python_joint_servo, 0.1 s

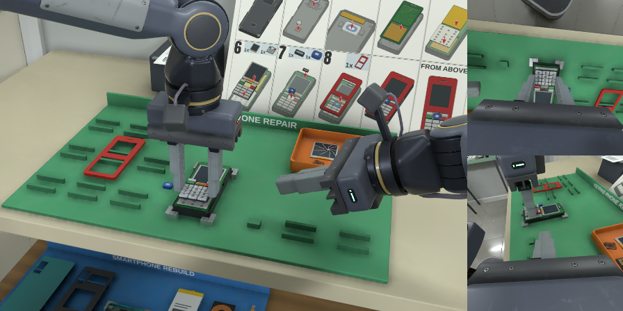R joints 3 53 30 80 25 55 80, 494 107 60, -21 86 -45, 97 24 0, 0. L joints 25 22 42 103 -36 70 -125, 431 211 46, 0 0 -100, -42 91 0, 37. Torso joints 405. Camera -16 -212 468, 66 53 -52, 64 -77 2
right.servo_j([0.046, 0.922, 0.521, 1.401, 0.438, 0.953, 1.400])
right.gripper.move(0.000)
left.servo_j([0.442, 0.377, 0.729, 1.791, -0.627, 1.230, -2.186])
left.gripper.move(0.037)
torso.move(0.405)

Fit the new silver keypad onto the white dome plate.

right.gripper.move(0.001)
left.servo_j([0.444, 0.378, 0.726, 1.800, -0.630, 1.220, -2.184])
left.gripper.move(0.033)
